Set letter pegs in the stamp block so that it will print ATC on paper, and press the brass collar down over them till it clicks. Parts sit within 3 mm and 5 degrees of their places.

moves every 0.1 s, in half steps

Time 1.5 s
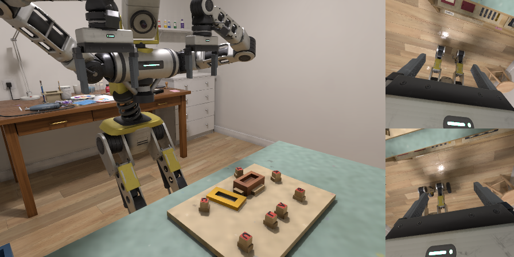C518 R455519388500600500428500430110e386464410 L510519460500600500428500430110e555496506

hold
B501500504
B505500515
B510500531
R504500500 B515501546
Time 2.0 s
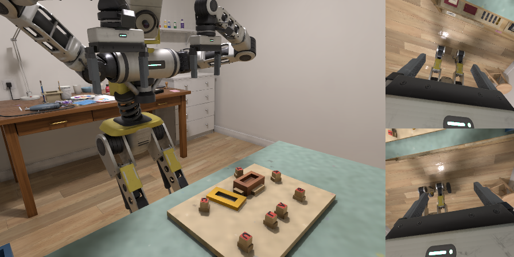C518 R464519388500600500433500426110e392464406 L515519462500600500433500426110e556496510

B519501557
L502500501 B522501565
L502500501 B523501570
B524502572
R502500501 B523502570
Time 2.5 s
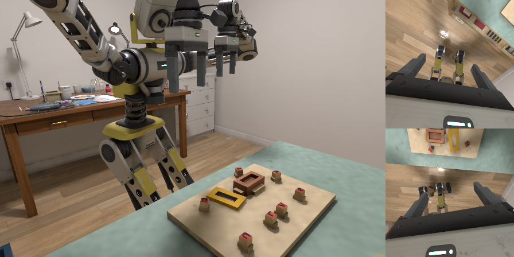C518 R504519390500600500453500412110e428463390 L534519475500600500453500412110e562496531

B521501564
B517501554
B514501542
B509500529
R496500498 B504500514
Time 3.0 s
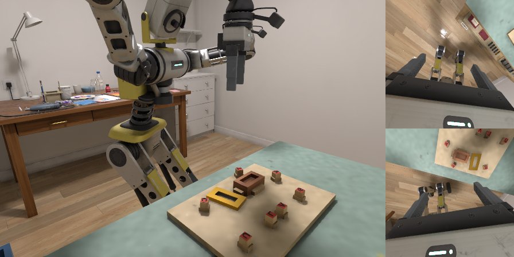C518 R529519397500600500469500405110e457463384 L545519486500600500469500405110e563496547

L497500497
hold
L500500500
hold
hold
R494502489500516500460
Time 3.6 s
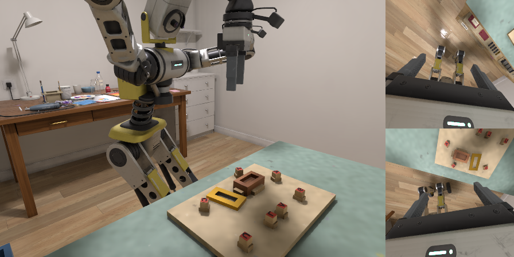C518 R528519397500600500469500405110e458464384 L544519485500600500469500405110e562496547

R485510471500536500460
R469534438500566500460
R456560409500590500460
R446592392500602500460
R443614388500606500500
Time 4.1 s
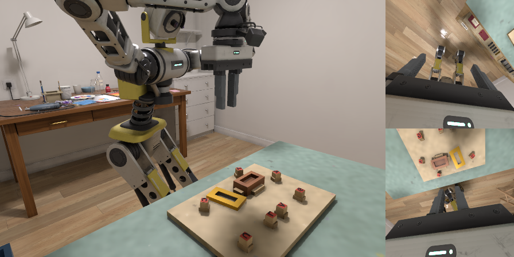C518 R520532378500600500417500444026e447471378 L544519485500600500469500405110e562496548

R444626391500606500500
R447626399499600502500e472554479
R462612425497576501500
R478592457497550501500
R491560481497524501500
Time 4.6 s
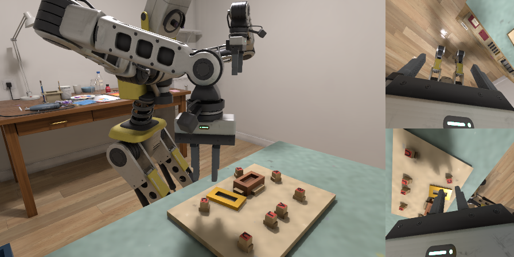C518 R508562357500600501402500518026e441485373 L544519485500600500469500405110e562496548

R496532494498508499500
R500510500
hold
hold
hold
R501506498
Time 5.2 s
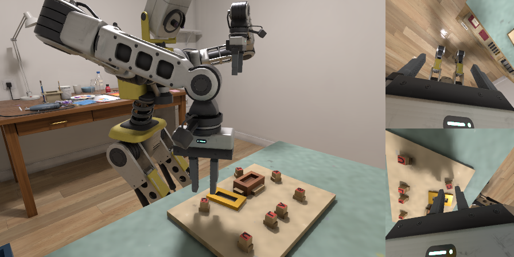C518 R508567356500600500402500522026e442487372 L544519485500600500469500405110e562496548

R502514496500498500500
R502526496
R501534498
R501530498
R498518499
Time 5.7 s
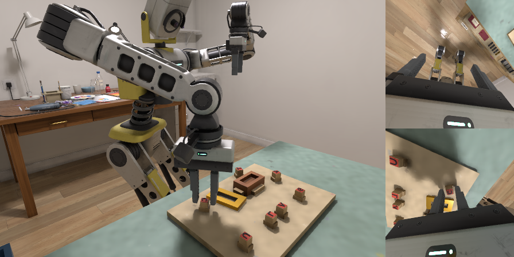C518 R508573355500600500402500521026e444489371 L544519485500600500469500405110e562496548

R500508500
hold
hold
R500500500500500500481
hold
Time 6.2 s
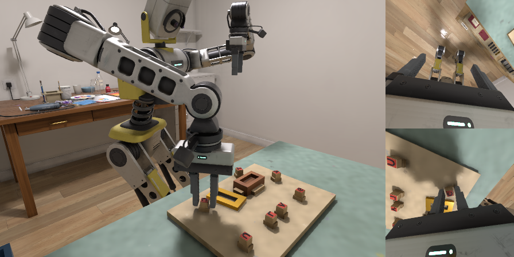C518 R508574355500600500402500521015e444490371 L544519485500600500469500405110e562496548

hold
hold
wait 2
R500484500500504500500
R502468501500510500500
R505454502500526500500
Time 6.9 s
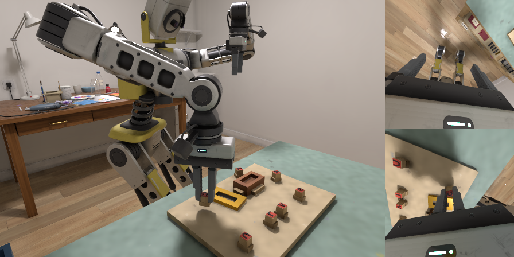C518 R508570355501600500404501526015e443489371 L544519485500600500469500405110e562496548

R506454505501544503500
R513470510502568501500
R518488515500588500500
R523498517500602500500
R528500521500608500500e543462513
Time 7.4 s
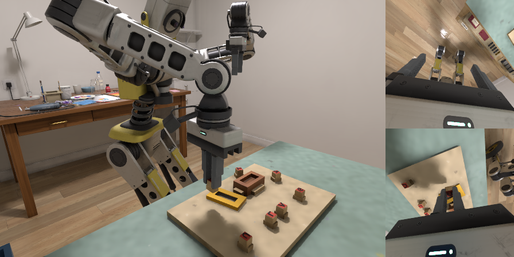C518 R513564359500600500448500585015e448481373 L544519485500600500469500405110e562496547

R532502526500612500500
R538500528498612499500
R541500532499612497500
R541500532501612498500
R541500532500612500500e556474526
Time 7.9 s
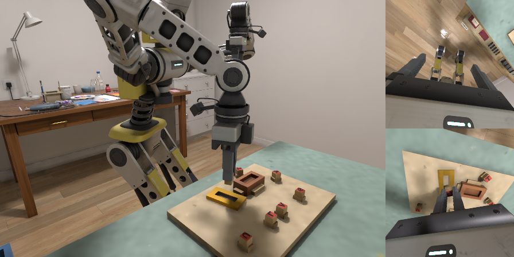C518 R523565367500600500547500588015e462471379 L544519485500600500469500405110e562496547

R542498533500612500500e545490516
R542498533500612500500e530506503
R539500531501612498500e522516495
R536502527501612498500e520518494
R532500526500612500500e522512499
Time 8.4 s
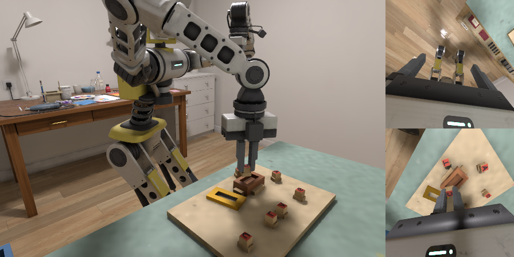C518 R534564375500600500600500504015e471472380 L544519485500600500469500405110e562496547

R526500521500608500500e520510500
R521500516500602500500e512512497
R515500511500588500500e512506499
R509500509500568500500e508502502
R506500505501544498500e503504499
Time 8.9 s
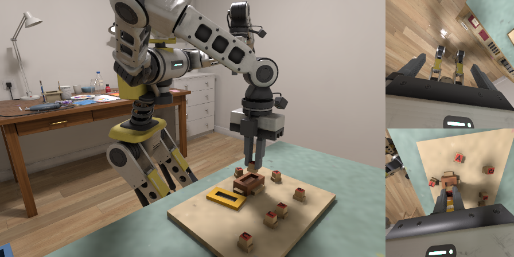C518 R538564379500600500573500432015e476473381 L544519486500600500469500405110e562496547

R504502502500524500500e500508496
R502506501500510500500
R500512500
R500512500
R500510500
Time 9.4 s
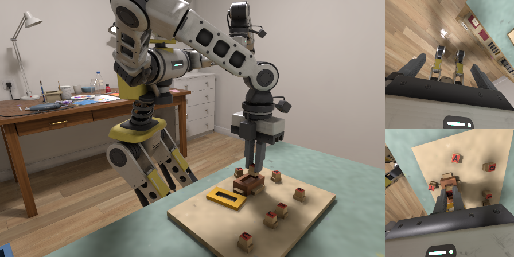C518 R539567379500600500568500427015e476475380 L544519485500600500469500405110e562496547

hold
hold
hold
R499502502
R499506502500502500500
R500508500
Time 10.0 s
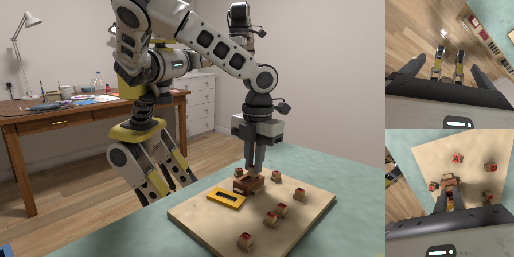C518 R538568379500600500568500426015e477475380 L544519485500600500469500405110e562496547

R500510500
R502512501
R501512503
R502510501
R502508501
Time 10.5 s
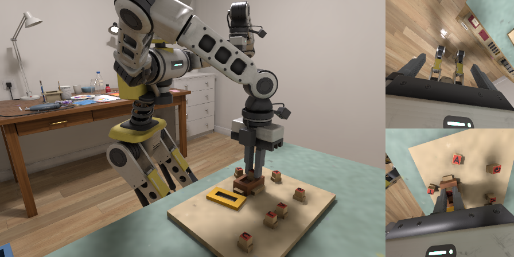C518 R539571379500600500568500426015e478476380 L544519485500600500469500405110e562496547

R504504502
hold
hold
hold
R500502500500500500514
R500502500500500500511
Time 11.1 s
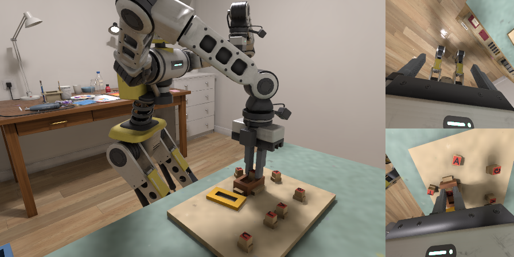C518 R539571380500600500568500426029e479476380 L544519485500600500469500405110e562496547

hold
hold
R500496500
R500486500
R499478502500494500500
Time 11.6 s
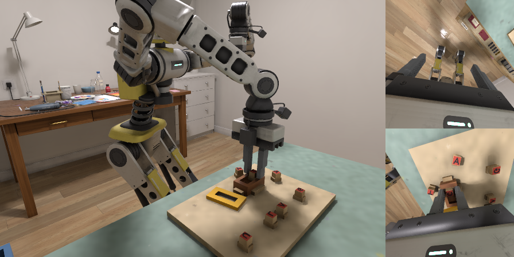C518 R539570380500600500568500426026e478476380 L544519485500600500469500405110e562496547

R497474503500482500500
R492478512500460500500
R484490526500430500500
R474496537500410500500e474510486
R472498542500402500500e472512485
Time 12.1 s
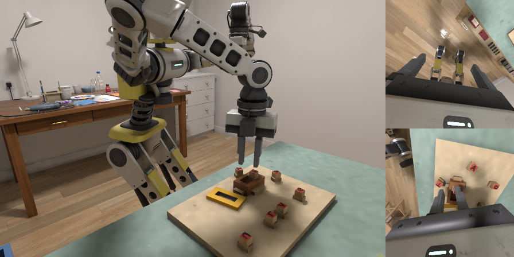C518 R536566385500600500594500466026e473475378 L544519486500600500469500405110e562496547

R477500536500410500500
R485504524500430500500
R492506512502454501500
R496506505502478501500
hold
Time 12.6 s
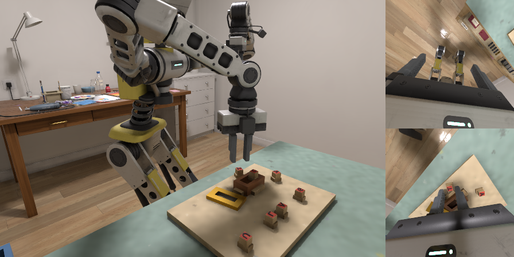C518 R532566390500600500598500522026e470477377 L544519485500600500469500405110e562496548

R500502500
hold
hold
hold
R500506500
R500514500
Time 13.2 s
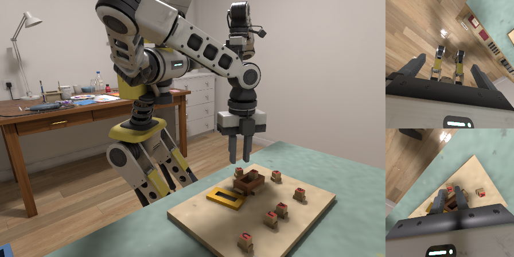C518 R532568390500600500598500521026e470478376 L544519486500600500469500405110e562496548

R500526500
R500534500
R500530500
R500520500
hold
